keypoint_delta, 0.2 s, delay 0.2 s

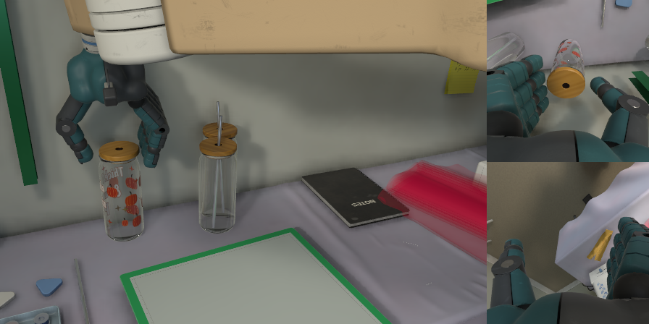R 919 299 643, 0 100 0, -93 0 36, 156, tips 0 -96 181, 43 93 184, 14 93 184, -14 93 184, -43 93 184. L -207 341 727, -1 99 14, -95 4 -30, 79, tips 0 54 180, 43 -51 183, 14 -51 183, -14 -51 183, -43 -51 183. Camera 526, 2 45 89, 100 -4 0

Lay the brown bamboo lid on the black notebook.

R500500500500499500500500500 L500500500508500502493501497t500494500i500506500m500506500r500506500l500506500
